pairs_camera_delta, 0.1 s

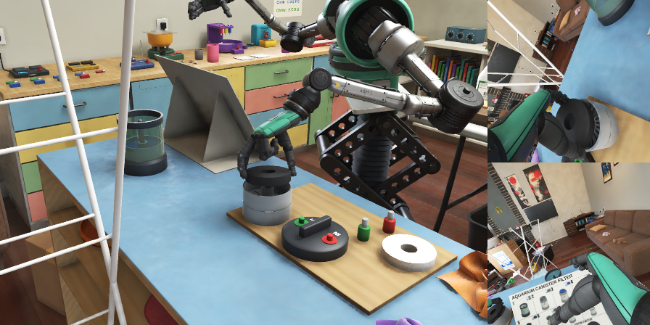R -106 -483 1469, 7 80 -59, -98 -5 -19, 96, tips 15 -12 123, 21 106 124, 4 106 125, -13 107 122, -28 104 102. L 54 20 1001, 1 100 8, 99 -3 15, 94, tips 15 7 124, 24 -102 125, 6 -102 125, -10 -42 56, -22 -41 51. Base. Camera 526, 1 -92 -39

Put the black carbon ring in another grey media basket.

R: position x=+0 y=+0 z=+0 | L: position x=+0 y=+8 z=+5 rotation rx=-0.3 ry=+0.1 rz=+0.0 grip=-15 thumb thumb_x=+0 thumb_y=-15 thumb_z=+3 index index_x=-1 index_y=+10 index_z=+2 middle middle_x=+0 middle_y=+5 middle_z=+1 ring ring_x=+0 ring_y=+0 ring_z=+0 little little_x=+0 little_y=+0 little_z=+0 | base forward=+0 left=+0 turn_left=+0.0
